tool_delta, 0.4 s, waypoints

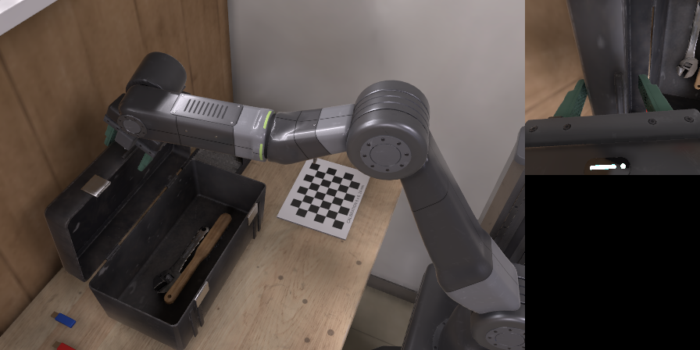R -267 654 694, -44 87 21, 79 49 -38, 69. Camera 1866, 0 72 69, 100 1 0

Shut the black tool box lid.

R499524486500500500494
